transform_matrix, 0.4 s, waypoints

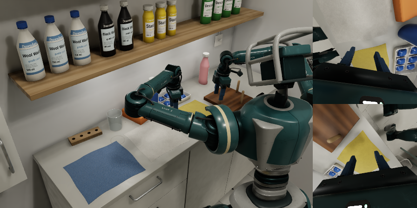R 460 0 141, 0 6 -100, -100 5 0, 55. L 432 255 120, 0 -6 -100, 100 -3 0, 57. Base. Camera -663 630 916, 80 -21 -56, -25 -97 0
right matrix: -0.053 -0.999 -0.001 0.460 -0.997 0.053 0.062 0.000 -0.062 0.005 -0.998 0.141; gripper: 0.055
left matrix: 0.032 1.000 0.002 0.432 0.998 -0.031 -0.060 0.255 -0.060 0.004 -0.998 0.120; gripper: 0.057
base: 0.000 0.000 0.000

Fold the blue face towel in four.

right matrix: -0.053 -0.999 -0.001 0.460 -0.997 0.053 0.061 0.001 -0.061 0.004 -0.998 0.141
left matrix: 0.035 0.999 0.004 0.432 0.998 -0.034 -0.059 0.255 -0.058 0.006 -0.998 0.120
base: -0.015 0.049 0.067
